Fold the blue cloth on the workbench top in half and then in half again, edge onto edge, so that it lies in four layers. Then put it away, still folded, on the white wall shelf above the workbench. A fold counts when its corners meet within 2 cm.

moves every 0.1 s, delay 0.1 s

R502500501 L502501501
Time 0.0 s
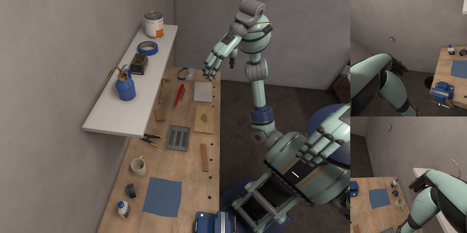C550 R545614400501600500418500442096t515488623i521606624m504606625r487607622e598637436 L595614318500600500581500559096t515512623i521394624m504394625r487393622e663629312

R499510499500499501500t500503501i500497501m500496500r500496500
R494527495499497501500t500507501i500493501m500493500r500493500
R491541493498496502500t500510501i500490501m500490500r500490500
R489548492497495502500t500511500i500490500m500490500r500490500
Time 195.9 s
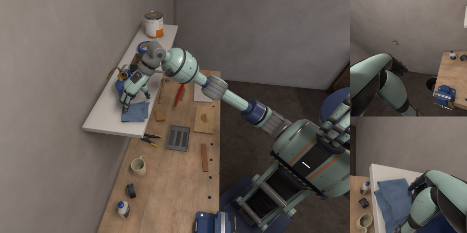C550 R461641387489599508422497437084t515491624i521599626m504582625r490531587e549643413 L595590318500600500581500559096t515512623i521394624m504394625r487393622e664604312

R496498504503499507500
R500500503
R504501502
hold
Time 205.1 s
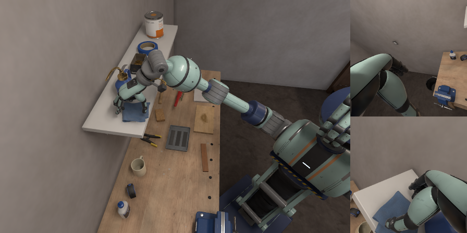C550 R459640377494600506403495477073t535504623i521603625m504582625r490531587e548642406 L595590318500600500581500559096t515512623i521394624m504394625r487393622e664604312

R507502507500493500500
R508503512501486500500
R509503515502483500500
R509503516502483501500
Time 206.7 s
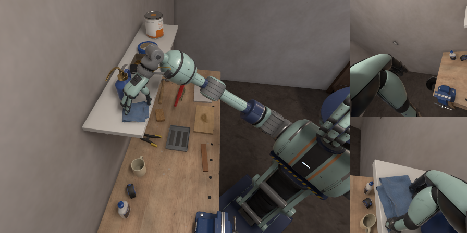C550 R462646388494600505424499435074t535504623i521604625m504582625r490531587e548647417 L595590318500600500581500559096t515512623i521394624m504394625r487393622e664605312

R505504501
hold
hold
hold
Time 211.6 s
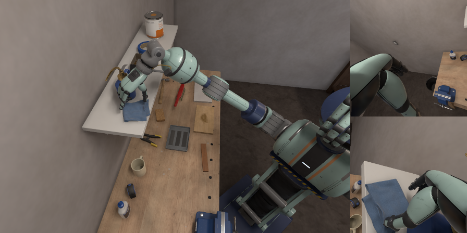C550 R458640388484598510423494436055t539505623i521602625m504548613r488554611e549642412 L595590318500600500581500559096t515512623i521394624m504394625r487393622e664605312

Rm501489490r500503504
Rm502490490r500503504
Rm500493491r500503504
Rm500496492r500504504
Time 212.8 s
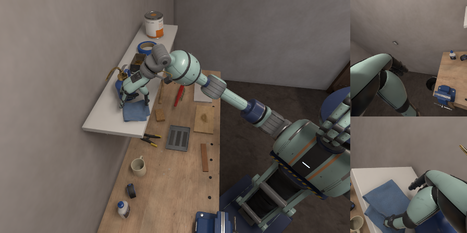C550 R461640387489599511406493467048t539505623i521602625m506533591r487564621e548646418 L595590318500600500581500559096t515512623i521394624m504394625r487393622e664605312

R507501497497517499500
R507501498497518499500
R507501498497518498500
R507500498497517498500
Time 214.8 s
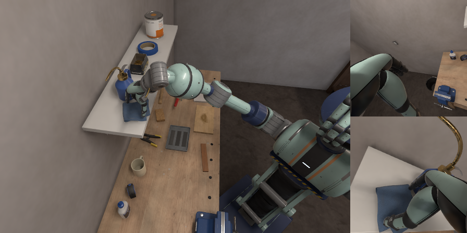C550 R465642383500600503418498557048t539505623i521602625m506533591r487564621e549640400 L595590318500600500581500559096t515512623i521394624m504394625r487393622e664604312

R503507500495500505500
R503510502
R504509503
R504507501
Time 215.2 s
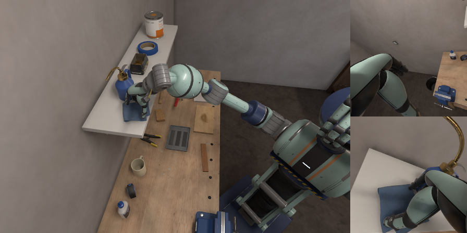C550 R464645382495600499418497557048t539505623i521602625m506533591r487564621e547644408 L595590318500600500581500559096t515512623i521394624m504394625r487393622e664604312

R504505500
R503504500
R503503500
R503503502
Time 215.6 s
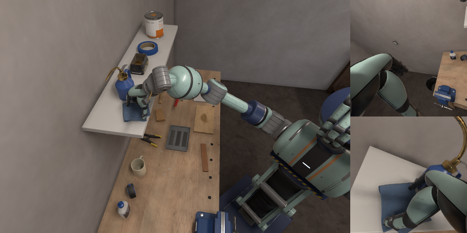C550 R464646382495600499418497557048t539505623i521602625m506533591r487564621e547645409 L595590318500600500581500559096t515512623i521394624m504394625r487393622e664604312

R503503502499499500500
R502503502499498500500
R500502501500496500500
R498502501501493500500
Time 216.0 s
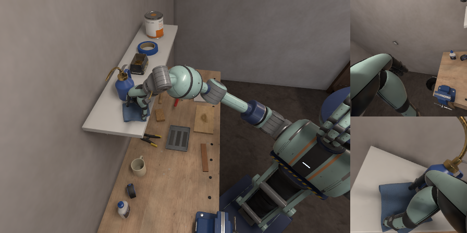C550 R464647382495600498416497555048t540505623i521602625m506533591r487564621e547645410 L595590318500600500581500559096t515512623i521394624m504394625r487393622e664604312

R497502501501491500500
R496502501500490500500
R495502501500490500500
R495502501500489500500
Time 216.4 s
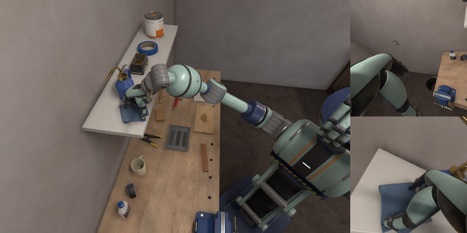C550 R461647382496600498410497543049t540504623i521602625m506533591r487564621e547646410 L595590318500600500581500559096t515512623i521394624m504394625r487393622e664604312

R496502501500489501500
R496502501500490501500
R497502500500491500500
R498502500500493500500
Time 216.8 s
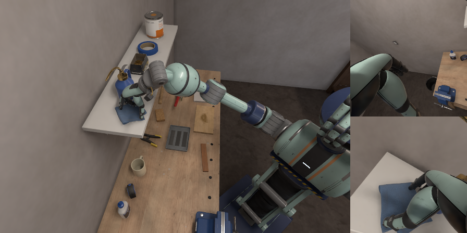C550 R458647381496600497404497529049t540504623i521602625m506533591r487564621e546646410 L595590318500600500581500559096t515512623i521394624m504394625r487393622e664604312

R500502500500495501500
hold
hold
hold
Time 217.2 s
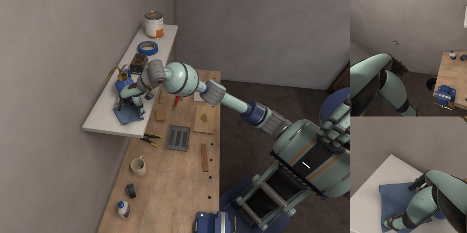C550 R458647381496600496403497525049t540504623i521602625m506533591r487564621e546646410 L595590318500600500581500559096t515512623i521394624m504394625r487393622e664604312

Rt488491501
hold
hold
R504503502501500500500
hold
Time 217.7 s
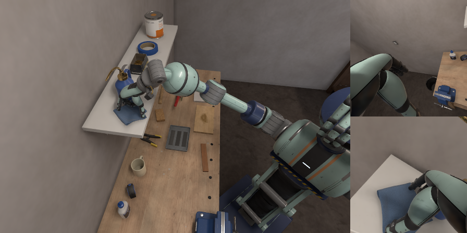C550 R458647381496600496403497525057t530496624i521602625m506533591r487564621e546646410 L595590318500600500581500559096t515512623i521394624m504394625r487393622e664604312

R503503502
hold
hold
hold
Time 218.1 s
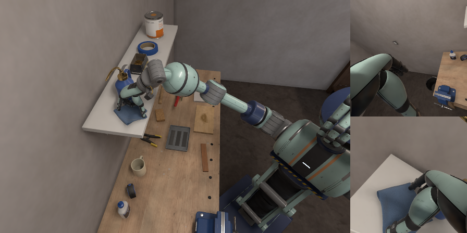C550 R458647381496600497403497525058t529495624i521602625m506533591r487564621e546646409 L595590318500600500581500559096t515512623i521394624m504394625r487393622e664604312

R503503502500500500500
R504504502501500499500
R504504501501500498500
R503504501
R502504502
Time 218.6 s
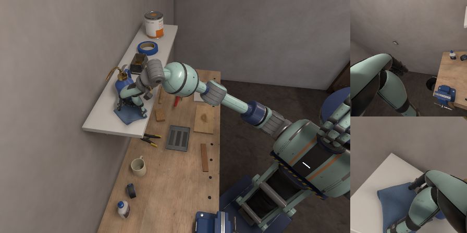C550 R458647381498600497403499525058t529495624i521603625m506533591r487564621e547645407 L595590318500600500581500559096t515512623i521394624m504394625r487393622e664604312

R501505504
R501505504
R501505504500500499500
hold
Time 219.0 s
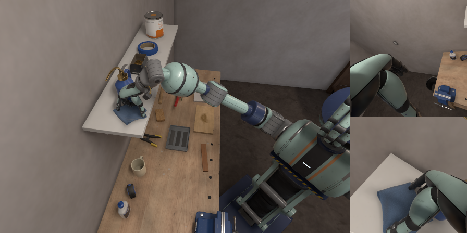C550 R457647382498600497403499525058t528494624i521602625m506533591r487564621e547645406 L595590318500600500581500559096t515512623i521394624m504394625r487393622e664604312

hold
hold
hold
Rt489493499
Rt487492499
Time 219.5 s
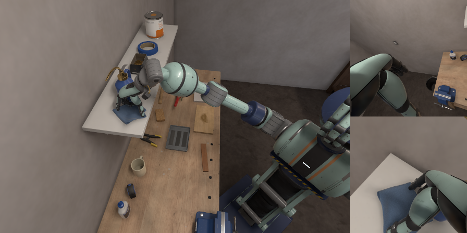C550 R456647382498600497403499525060t526493624i521602625m506533591r487564621e547645405 L595590318500600500581500559096t515512623i521394624m504394625r487393622e664604312

hold
hold
hold
hold
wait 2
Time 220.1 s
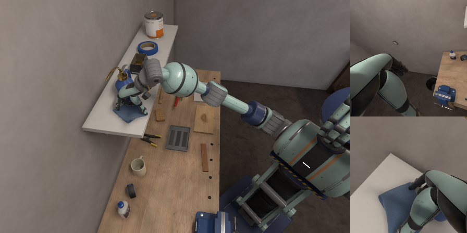C550 R456647382498600497403499525065t516487623i521602625m506533591r487564621e547645405 L595590318500600500581500559096t515512623i521394624m504394625r487393622e664604312

hold
R505505502500502499500
R505505502500505499500
R506505503500508499500
R508505504500510500500
R509505504500511500500
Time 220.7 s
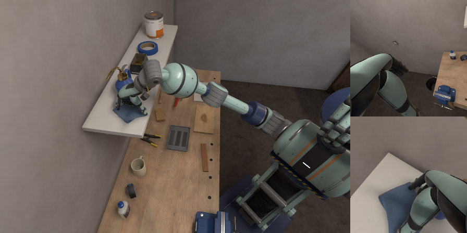C550 R456647382498600498405499533066t515487623i521603625m506533591r487564621e547644404 L595590318500600500581500559096t515512623i521394624m504394625r487393622e664604312

R509505504500512499500
R510505503500513499500
R510505502500513499500
R510505502500513499500
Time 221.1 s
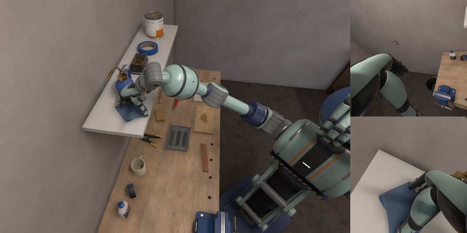C550 R458647383498600498412499548066t515488623i521603625m506533591r487564621e547644402 L595590318500600500581500559096t515512623i521394624m504394625r487393622e664604312

R510505502500512499500
R510505503500511500500
R510505503500509500500
R510505503500508499500
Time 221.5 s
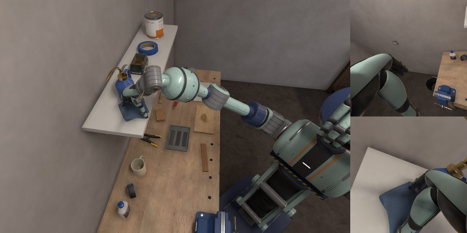C550 R460647383497600499421499561066t515487623i521604625m506533591r487564621e547643399 L595590318500600500581500559096t515512623i521394624m504394625r487393622e664604312

R509505502500506499500
R508504501
R508502502500501501500
R508499502501500502500
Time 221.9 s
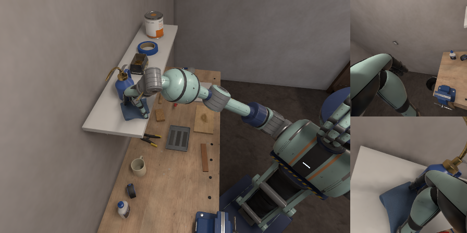C550 R461647383498600499425499566066t515487623i521604625m506533591r487564621e548642397 L595590318500600500581500559096t515512623i521394624m504394625r487393622e664604312

R508497503501500503500t500499500e502498487
R508493502502498504500e502496487
R509489502502495504500e502497490
R508491499502490502500e500500491
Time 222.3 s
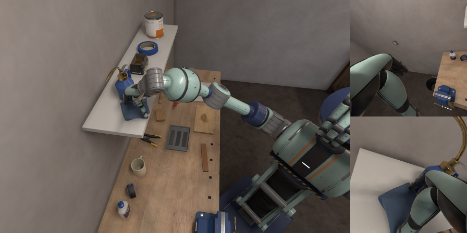C550 R461644383493600502424494565067t515486622i521603625m506533591r487564621e549641401 L595590318500600500581500559096t515512623i521394624m504394625r487393622e664605312

R506494499503484500500
R504496499503481499500
R503497501502481499500
R502497502502481500500
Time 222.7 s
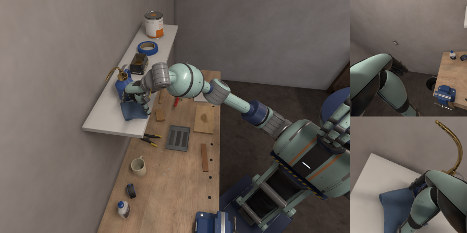C550 R462641382492600504412491546067t515486622i521603625m506533591r487564621e549641407 L595590318500600500581500559096t515512623i521394624m504394625r487393622e664604312

R502499504503481500500
R502499504503481500500
R502500504503482500500
R502500505503482501500
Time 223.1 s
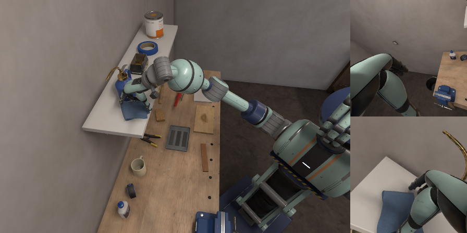C550 R461640383491599506402490520067t515486622i521603625m506533591r487564621e548643413 L595590318500600500581500559096t515512623i521394624m504394625r487393622e664604312

R501501504503481501500
R501501505503481500500
R502500505503482500500
R502500505503482500500
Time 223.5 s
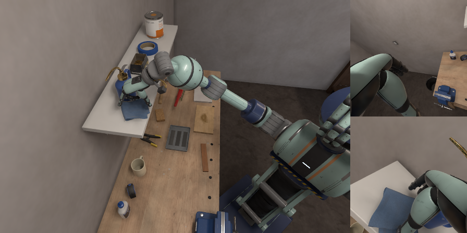C550 R460640385489599508401490493067t515486622i521603625m506533591r487564621e548645417 L595590318500600500581500559096t515512623i521394624m504394625r487393622e664604312

R502500504504481500500
R502501504504481500500
R502501504503481500500
R502501505503482500500
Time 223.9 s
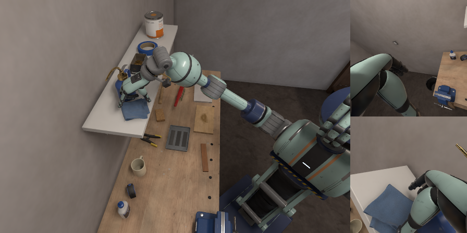C550 R460640386486599510407491466067t515486622i521603625m506533591r487564621e548646418 L595590318500600500581500559096t515512623i521394624m504394625r487393622e664604312

R502501505503482500500
R503500505503482500500
R504501504503483500500
R506502502502488500500
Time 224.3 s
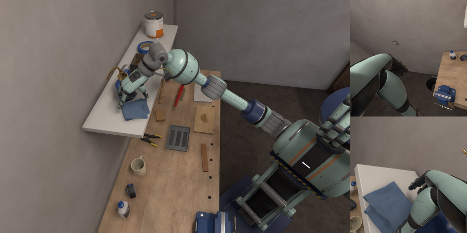C550 R459640388484598510419493442067t515486622i521603625m506533591r487564621e549644414 L595590318500600500581500559096t515512623i521394624m504394625r487393622e664604312

hold
hold
hold
Rt500506502m500506510r501511500
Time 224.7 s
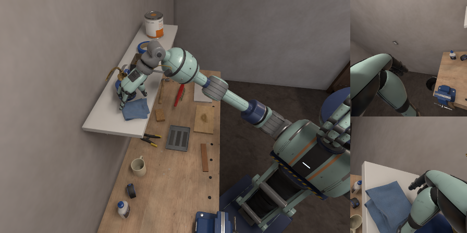C550 R459640388483598510423494436067t515486622i521603625m506533591r487564621e549643413 L595590318500600500581500559096t515512623i521394624m504394625r487393622e664604312

Rt499513502m499508511r501515502
Rm499508511r501516502
Rt500513500m499510510r500516501
Rt501511500m500511510r500514499
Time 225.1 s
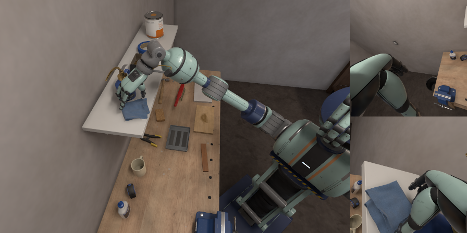C550 R459640388483598510423494436058t514499625i521603625m505542604r488580623e549643413 L595590318500600500581500559096t515512623i521394624m504394625r487393622e664604312

R506502501500500500500m500511509r499513498
Rm500512508r500509499
Rt500501500m500513507
Rm500514507
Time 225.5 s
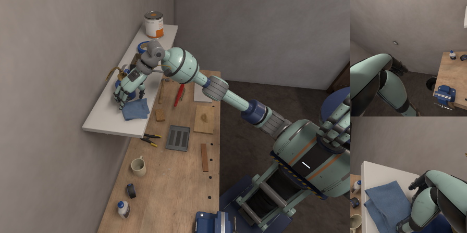C550 R458640388484598510423494436057t515508625i521603625m505557616r488596622e549642412 L595590318500600500581500559096t515512623i521394624m504394625r487393622e664604312

Rm500514506
Rm500515505
Rm499515504
R507503499499501500500m499516503
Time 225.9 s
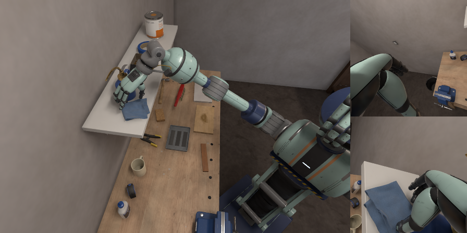C550 R458640388484598511423494436066t515508625i521603625m505576624r488597622e549642412 L595590318500600500581500559096t515512623i521394624m504394625r487393622e664604312

R511502493495503499500m499516501
R516502486491506497500m500515500
R518503483489508495500m500511499e496508502
R517504483488507494500
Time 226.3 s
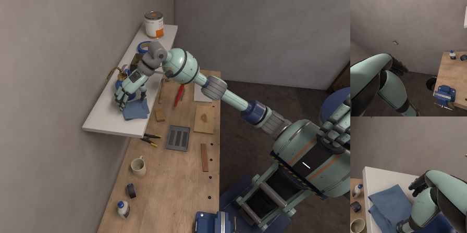C550 R461640384487599504419491442076t515508625i521603625m504596626r488597622e548646418 L595590318500600500581500559096t515512623i521394624m504394625r487393622e664604312

R514506488490505495500
R508510495493502495500
R504510499496500497500
R502507500
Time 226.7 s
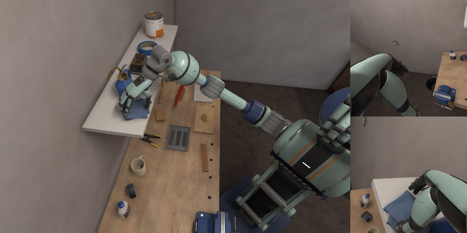C550 R465643379494600492415491448078t515508625i521603625m504600625r488597622e547650422 L595590318500600500581500559096t515512623i521394624m504394625r487393622e664604312

R503504501
R503503501
R504502501
R503502501
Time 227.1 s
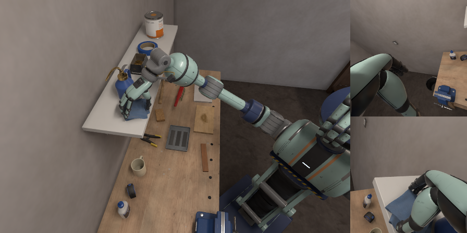C550 R465645379494599492415491448078t515508625i521603625m504600625r488597622e547651423 L595590318500600500581500559096t515512623i521394624m504394625r487393622e664604312

R503502501
hold
hold
hold
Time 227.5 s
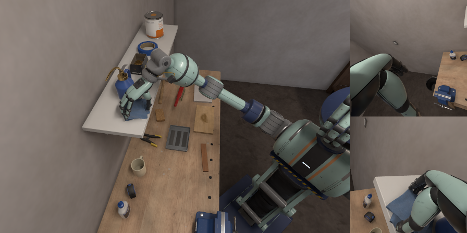C550 R465646379494599492415491448078t515508625i521603625m504600625r488597622e547652424 L595590318500600500581500559096t515512623i521394624m504394625r487393622e664604312

Ri500502499m500491500r500491500
hold
Ri500501499
Ri500497500
Ri500495501
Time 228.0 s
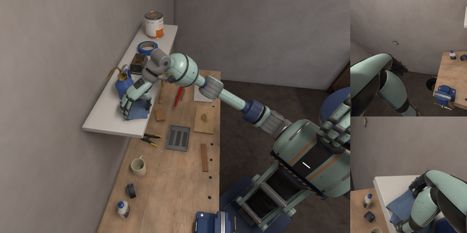C550 R465646379494599492415491448074t515508625i521603624m504591625r488588622e547652424 L595590318500600500581500559096t515512623i521394624m504394625r487393622e664604312

Ri500494501
Ri500494501
hold
hold
R502499501502500497500
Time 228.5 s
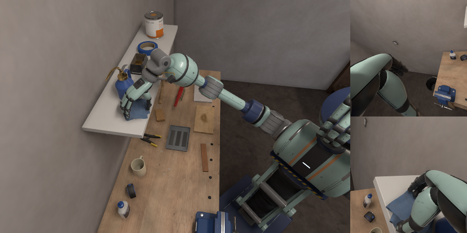C550 R465646379494599492415491448070t515508625i521595626m504591625r488588622e547652424 L595590318500600500581500559096t515512623i521394624m504394625r487393622e664604312

R502498500503500494500
R503498499504500493500
R505499499504500494500
R507500500
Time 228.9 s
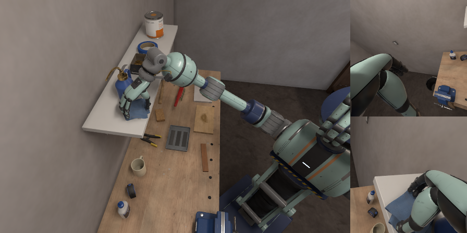C550 R464645379502600496415500447070t515508625i521595626m504591625r488588622e548644412 L595590318500600500581500559096t515512623i521394624m504394625r487393622e664604312

hold
hold
hold
hold
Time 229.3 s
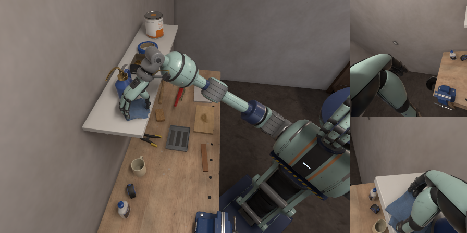C550 R465644379504600497415502447070t515508625i521595626m504591625r488588622e548644411 L595590318500600500581500559096t515512623i521394624m504394625r487393622e664604312

hold
R506502498
R506503498
hold
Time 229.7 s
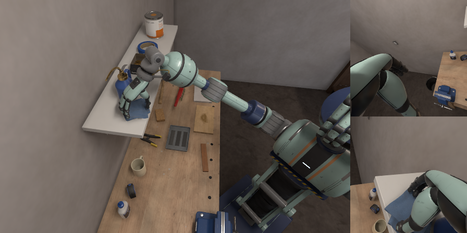C550 R465644379504600497415502447070t515508625i521595626m504591625r488588622e548644411 L595590318500600500581500559096t515512623i521394624m504394625r487393622e664604312

hold
hold
hold
Rt517511499
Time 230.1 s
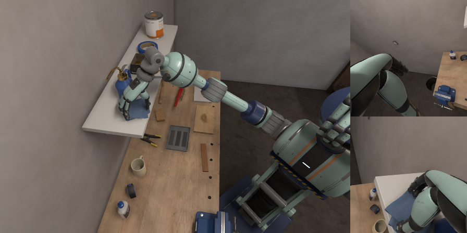C550 R465645379504600497415502447070t515508625i521595626m504591625r488588622e548644411 L595590318500600500581500559096t515512623i521394624m504394625r487393622e664604312

Rt518519500
Rt516517499
Rt509509499
Rt505503499
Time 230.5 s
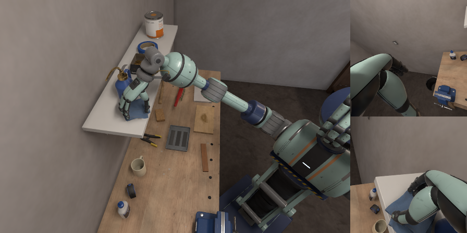C550 R465645379504600497415502447053t534525624i521595626m504591625r488588622e548644411 L595590318500600500581500559096t515512623i521394624m504394625r487393622e664604312

hold
hold
hold
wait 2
R507502501
